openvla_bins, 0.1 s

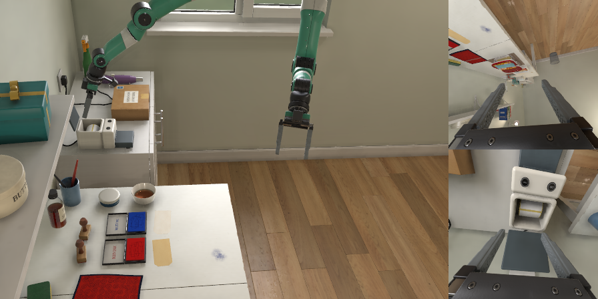R -577 -166 1920, -37 79 48, 16 57 -81, 80. L 218 10 1483, -19 91 -36, 98 16 -12, 80. Base. Camera 1169, 6 -81 -58

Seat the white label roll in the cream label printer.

128 128 128 128 128 128 254 128 128 128 128 128 128 255 126 135 128
